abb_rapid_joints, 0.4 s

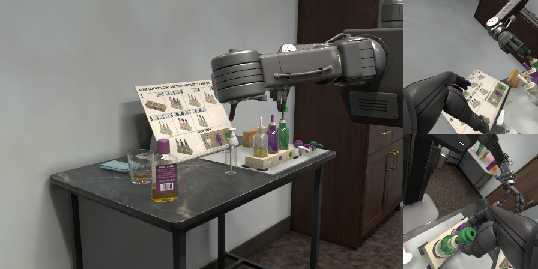R joints 95 51 -95 104 125 -69 -64, 441 -126 192, 0 0 -100, -34 94 -1, 28, tips 13 18 104, 20 58 105, 5 58 105, -8 35 48, -18 35 43. L joints 78 76 -93 134 5 -17 76, 476 136 220, 47 -43 -77, -57 51 -64, 80, tips 13 7 104, 18 -86 105, 3 -85 106, -11 -86 103, -24 -86 87. Torso joints 656. Base. Camera -310 1153 397, 65 -73 -20, -75 -66 -1
T_ROB_R: MoveAbsJ [94.6,50.7,-95.1,104.3,124.6,-68.7,-63.5], vmax, fine, tool0;
T_ROB_R: g_MoveTo 27.7;
T_ROB_R: Set_thumb [12.7,17.9,104.4];
T_ROB_R: Set_index [19.9,58.2,105.3];
T_ROB_R: Set_middle [5.1,58.1,105.0];
T_ROB_R: Set_ring [-8.2,34.9,48.1];
T_ROB_R: Set_little [-18.3,35.2,43.3];
T_ROB_L: MoveAbsJ [78.1,76.0,-92.9,133.9,5.2,-17.3,75.9], vmax, fine, tool0;
T_ROB_L: g_MoveTo 80.0;
T_ROB_L: Set_thumb [12.7,6.9,104.4];
T_ROB_L: Set_index [18.2,-86.1,105.3];
T_ROB_L: Set_middle [3.5,-85.4,105.7];
T_ROB_L: Set_ring [-10.9,-85.5,102.5];
T_ROB_L: Set_little [-23.5,-85.6,87.0];
Set_torso [655.7];
Set_base [0.0,0.0,0.0];

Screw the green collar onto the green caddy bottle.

T_ROB_R: MoveAbsJ [93.0,50.2,-96.1,103.9,123.0,-68.1,-63.8], vmax, fine, tool0;
T_ROB_R: g_MoveTo 13.1;
T_ROB_R: Set_thumb [12.6,21.4,103.7];
T_ROB_R: Set_index [19.9,57.2,105.3];
T_ROB_R: Set_middle [5.1,56.2,105.0];
T_ROB_R: Set_ring [-8.2,34.9,50.1];
T_ROB_R: Set_little [-17.3,33.4,46.2];
T_ROB_L: MoveAbsJ [77.9,76.0,-92.8,133.9,4.9,-17.2,76.1], vmax, fine, tool0;
T_ROB_L: g_MoveTo 79.8;
T_ROB_L: Set_thumb [13.3,7.2,104.6];
T_ROB_L: Set_index [18.1,-86.0,105.4];
T_ROB_L: Set_middle [3.5,-85.5,105.7];
T_ROB_L: Set_ring [-10.9,-85.7,102.5];
T_ROB_L: Set_little [-23.4,-85.7,87.4];
Set_base [-0.1,-0.2,0.0];
